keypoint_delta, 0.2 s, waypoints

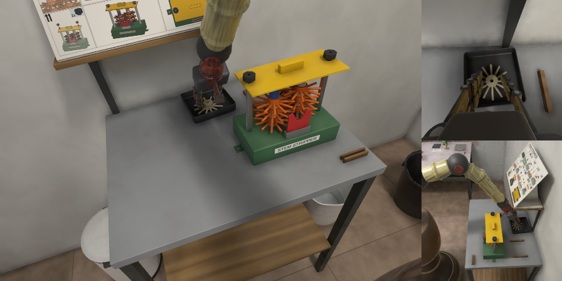R -66 503 700, -16 86 49, 95 0 31, 47. Base. Camera 545, -8 71 70, 99 11 0

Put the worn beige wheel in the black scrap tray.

R506478481490499498505500503 B500500500
